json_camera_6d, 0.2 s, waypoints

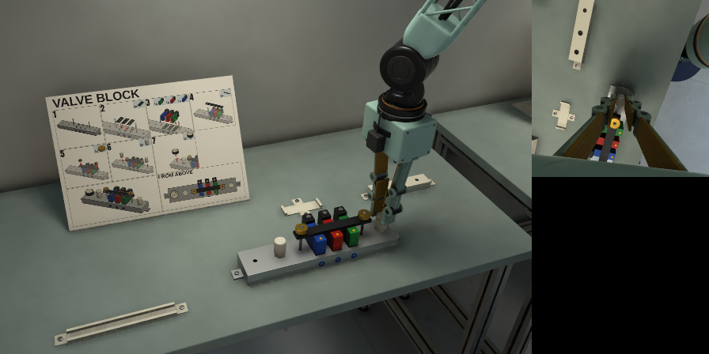R 251 71 1172, -1 82 58, 47 52 -72, 23. Camera 823, 1 -81 -58
{"arm": {"position": [0.251, 0.071, 1.172], "rotation": [0.882, -0.261, 0.392, 0.471, 0.516, -0.716], "gripper": 0.023}}

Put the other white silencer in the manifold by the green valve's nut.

{"arm": {"position": [0.251, 0.072, 1.173], "rotation": [0.990, -0.069, 0.124, 0.141, 0.575, -0.806], "gripper": 0.000}}
